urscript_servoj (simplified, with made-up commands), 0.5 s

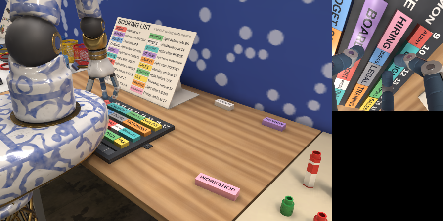R joints -38 28 -7 137 -2 11 34, 345 160 74, 10 -1 -100, 100 0 10, 40, tips 0 -47 147, 16 10 146, -16 9 147. Torso joints 566. Base. Camera -236 -669 514, 66 61 -44, 69 -73 1
servoj([-0.6637, 0.4864, -0.1178, 2.3979, -0.0296, 0.1834, 0.5952])
rq_move(183)
set_thumb([0.000, -0.047, 0.147])
set_index([0.016, 0.010, 0.146])
set_middle([-0.016, 0.009, 0.147])
set_torso([0.566])
set_base([0.000, 0.000, 0.0000])

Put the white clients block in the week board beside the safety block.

servoj([-0.5430, 0.4884, -0.0923, 2.3847, -0.0502, 0.1880, 0.5169])
set_thumb([0.000, -0.046, 0.147])
